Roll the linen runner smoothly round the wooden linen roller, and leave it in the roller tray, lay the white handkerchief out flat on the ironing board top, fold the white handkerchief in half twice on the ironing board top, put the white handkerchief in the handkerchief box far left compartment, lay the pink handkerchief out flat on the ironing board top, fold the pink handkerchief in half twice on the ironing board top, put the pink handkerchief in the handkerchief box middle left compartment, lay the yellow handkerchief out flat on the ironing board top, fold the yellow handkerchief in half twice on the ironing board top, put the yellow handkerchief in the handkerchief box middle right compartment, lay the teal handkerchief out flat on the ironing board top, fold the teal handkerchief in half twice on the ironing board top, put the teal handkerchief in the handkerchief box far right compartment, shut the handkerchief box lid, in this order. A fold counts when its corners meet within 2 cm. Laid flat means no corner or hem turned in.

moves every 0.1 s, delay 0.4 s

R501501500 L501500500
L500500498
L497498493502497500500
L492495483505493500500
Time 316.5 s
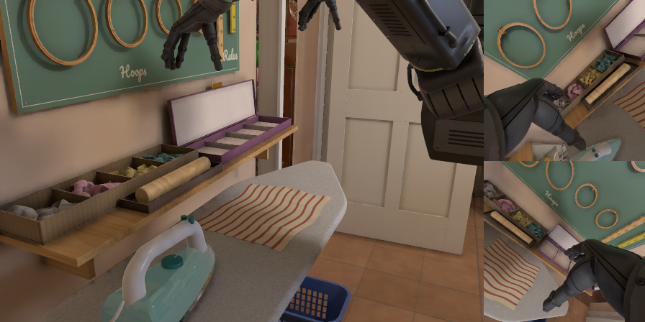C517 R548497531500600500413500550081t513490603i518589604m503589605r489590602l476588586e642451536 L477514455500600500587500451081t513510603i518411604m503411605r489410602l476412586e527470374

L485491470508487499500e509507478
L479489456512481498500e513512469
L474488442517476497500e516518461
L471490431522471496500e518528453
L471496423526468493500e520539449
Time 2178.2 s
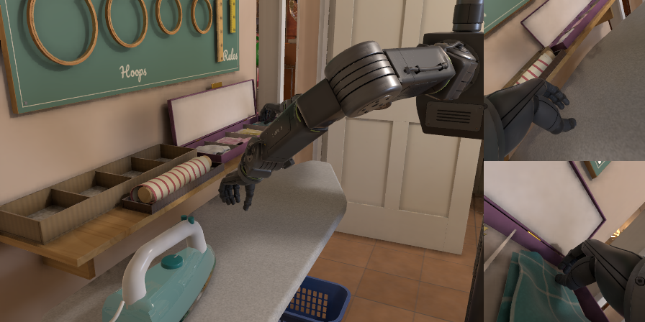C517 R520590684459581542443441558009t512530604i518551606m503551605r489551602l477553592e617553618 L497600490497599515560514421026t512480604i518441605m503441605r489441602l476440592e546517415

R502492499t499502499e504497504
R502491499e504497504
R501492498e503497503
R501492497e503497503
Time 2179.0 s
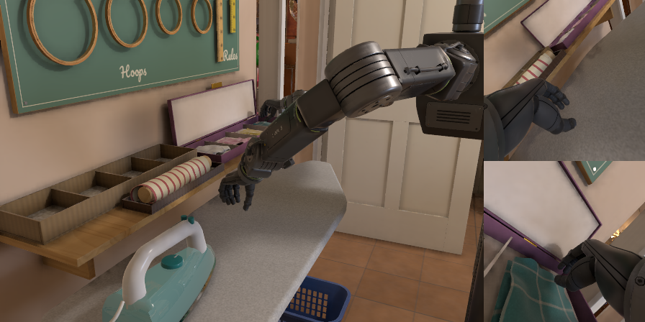C517 R521586683459581542443441558011t512528604i518551606m503551605r489551602l477553592e620552621 L497600490497599515560514421026t512480604i518441605m503441605r489441602l476440592e546517415

R500494494
R500495493
R500495493
R499495494
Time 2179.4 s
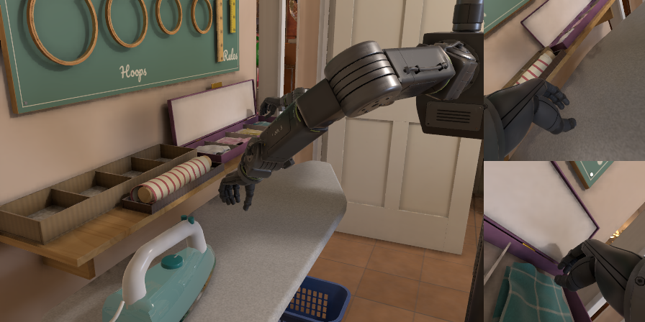C517 R520584682458581542444441558010t512528604i518551606m503551605r489551602l477553592e621551621 L497600490497599515560514421026t512480604i518441605m503441605r489441602l476440592e546517415

R500495494
R499495494
R499495493
R499496493
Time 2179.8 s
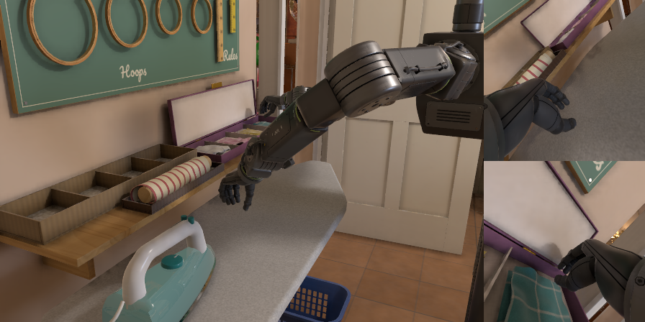C517 R520582680458581542444441558010t512528604i518551606m503551605r489551602l477553592e622551622 L497600490497599515560514421026t512480604i518441605m503441605r489441602l476440592e546517415

R500496493
R499496493
R500496493
R499496493
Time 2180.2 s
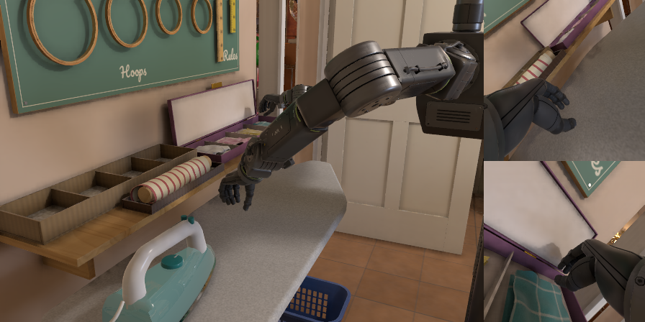C517 R519580678458581542444441558010t512528604i518551606m503551605r489551602l477553592e622551622 L497600490497599515560514421026t512480604i518441605m503441605r489441602l476440592e546517415

R499496492
R499496493
R499497493
R499497493
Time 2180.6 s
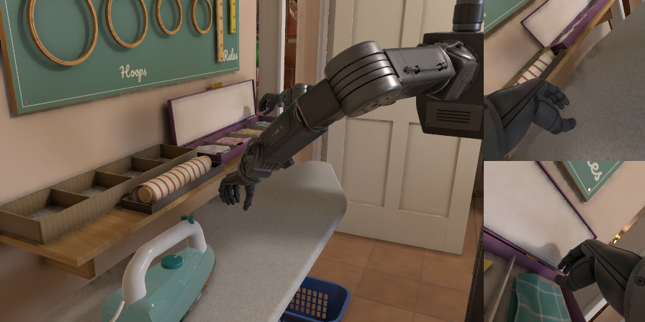C517 R519579676458581542444441558010t512528604i518551606m503551605r489551602l477553592e623551623 L497600490497599515560514421026t512480604i518441605m503441605r489441602l476440592e546517415

R500497493
R500497493
R500496493
R499497493
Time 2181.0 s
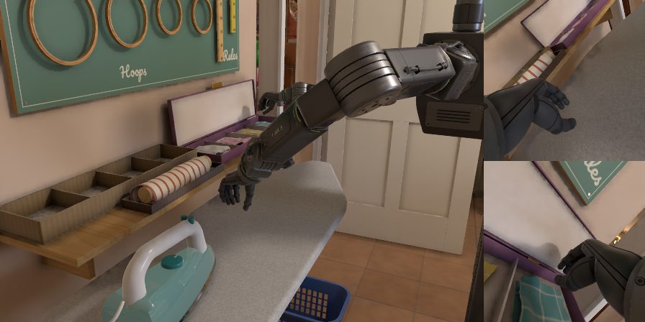C517 R518577674458581542444441558010t512528604i518551606m503551605r489551602l477553592e623551623 L497600490497599515560514421026t512480604i518441605m503441605r489441602l476440592e546517415

R499496493
R499497492
R499497493
R500498495
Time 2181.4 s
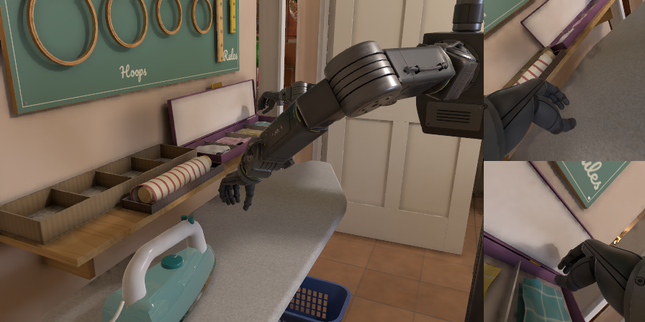C517 R518576672458581542444441558010t512528604i518551606m503551605r489551602l477553592e623551623 L497600490497599515560514421026t512480604i518441605m503441605r489441602l476440592e546517415

hold
hold
R501500499
hold
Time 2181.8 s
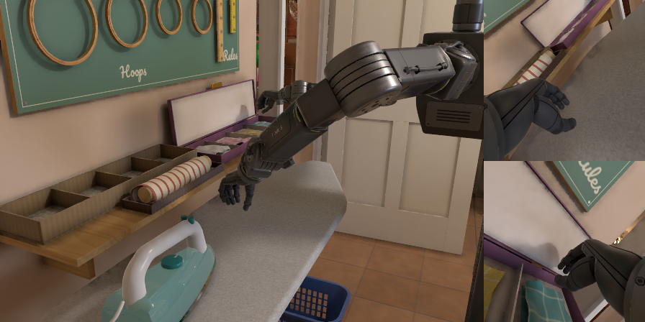C517 R517575670458581542444441558010t512528604i518551606m503551605r489551602l477553592e623551623 L497600490497599515560514421026t512480604i518441605m503441605r489441602l476440592e546517415

hold
R493491490501498501500t500498500i500502500m500502500r500502500l500502500
R486483481503495503500t500497500i500503500m500503500r500503500l500503500e494495500
R480475472504493504500t500496500i500504500m500503500r500503500l500504500
R478473469504492505500m500502500r500502500
R477471468504492505500t500497500i500503500m500503500r500503500l500503500
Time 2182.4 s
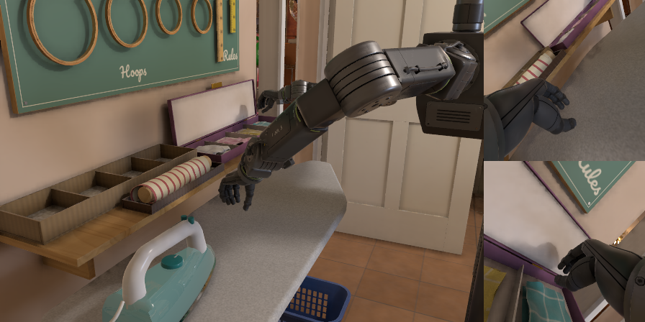C517 R517575670458581542444441558011t512528604i518551606m503551605r489551602l477553592e623551623 L497600490497599515560514421026t512480604i518441605m503441605r489441602l476440592e546517415

R477472469504492505500
R476474469505492505500t500496500i500503500m500504500r500504500l500504500
R476476470505492505500t500497500r500502500l500502500
R476477468504492505500t500496500i500504500m500504500r500504500l500504500
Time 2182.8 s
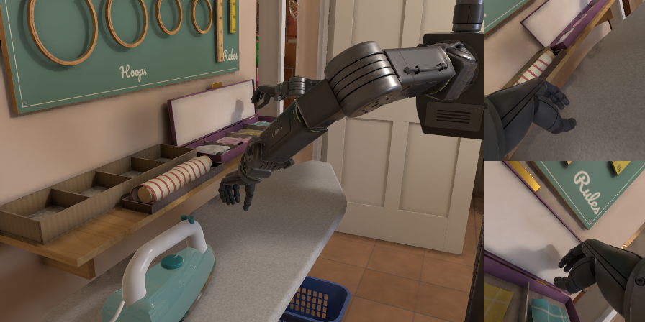C517 R511568662452577542442437552018t512524604i518555606m503554605r489555602l477557592e621550622 L497600490497599515560514421026t512480604i518441605m503441605r489441602l476440592e546517415

R475478467503492505500i500502500m500502500r500502500l500502500e483494492
R474478465503492505500t500496500i500504500m500503500r500504500l500504500
R473478466503492505500i500502500r500502500l500502500
R473479468503492504500t500496500i500504500m500504500r500504500l500504500
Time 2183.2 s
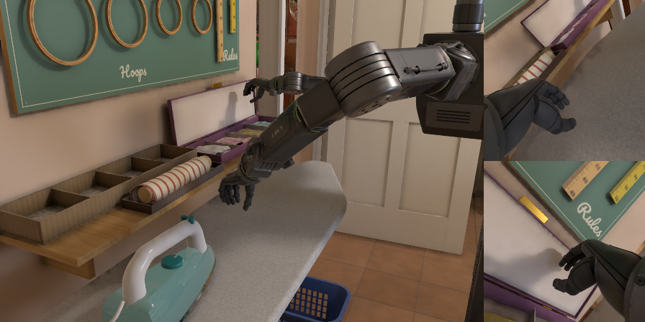C517 R503560652445573541442432544025t512521604i518558606m503558605r489558602l477560592e617549621 L497600490497599515560514421026t512480604i518441605m503441605r489441602l476440592e546517415

R474480473502492504500t501498500i500502500m500502500r500502500l500502500
R478484477502492504500t501496500i500504499m500504500r500504500l500504500
R482489483502493505500
R486493491502495504500t500498500i500502500r500502500
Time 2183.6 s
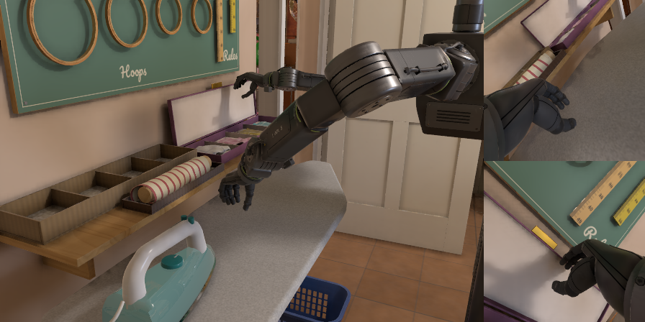C517 R494553642439569539442427536032t512517604i518562606m503561605r489562602l477564592e612547618 L497600490497599515560514421026t512480604i518441605m503441605r489441602l476440592e546517415

R488496497
R489498503
R489500504
R489501506
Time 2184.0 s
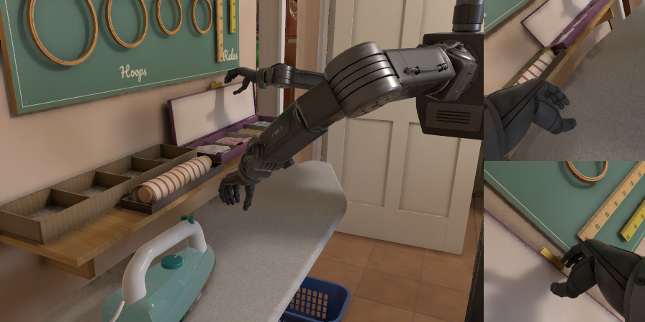C517 R487548635433565535442424530040t513513604i518565605m503565605r489566602l477568592e606545614 L497600490497599515560514421026t512480604i518441605m503441605r489441602l476440592e546517415

R489502505
hold
R496502501
hold
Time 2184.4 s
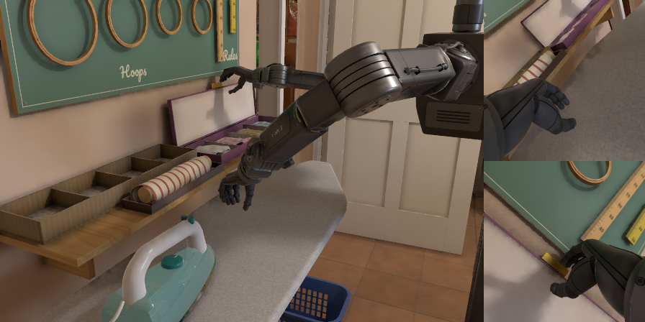C517 R483547636431564534443423529040t513513604i518566605m503566605r489566602l477568592e602544611 L497600490497599515560514421026t512480604i518441605m503441605r489441602l476440592e546517415

R501500500
hold
hold
hold
